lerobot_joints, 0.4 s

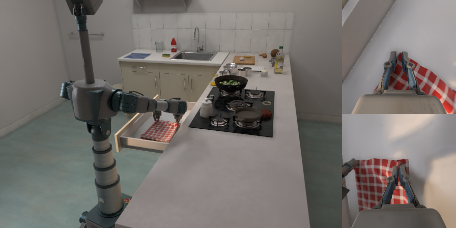R joints 71 29 -93 60 -95 36 -155, 682 -164 804, 44 34 -83, 17 -94 -30, 3. L joints 65 -17 -84 15 -148 63 92, 675 31 780, 46 35 -81, 65 -76 4, 14. Torso joints 389. Base. Camera -1075 -1161 1792, 78 47 -42, 50 -87 -4
{"right_j1.pos": 70.6, "right_j2.pos": 28.9, "right_j3.pos": -93.2, "right_j4.pos": 59.6, "right_j5.pos": -95.1, "right_j6.pos": 35.6, "right_j7.pos": -155.3, "right_grip.pos": 3, "left_j1.pos": 65.5, "left_j2.pos": -17.5, "left_j3.pos": -84.3, "left_j4.pos": 14.7, "left_j5.pos": -148.2, "left_j6.pos": 62.7, "left_j7.pos": 91.6, "left_grip.pos": 15, "t1.pos": 388.7, "forward.pos": 0.0, "left.pos": 0.0, "turn_left.pos": 0.0}

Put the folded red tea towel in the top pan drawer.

{"right_j1.pos": 70.5, "right_j2.pos": 28.4, "right_j3.pos": -93.1, "right_j4.pos": 59.0, "right_j5.pos": -94.9, "right_j6.pos": 35.6, "right_j7.pos": -155.6, "right_grip.pos": 5, "left_j1.pos": 65.2, "left_j2.pos": -19.2, "left_j3.pos": -85.6, "left_j4.pos": 10.6, "left_j5.pos": -146.9, "left_j6.pos": 61.2, "left_j7.pos": 91.1, "left_grip.pos": 14, "t1.pos": 389.3, "forward.pos": -0.1, "left.pos": 0.0, "turn_left.pos": 0.0}
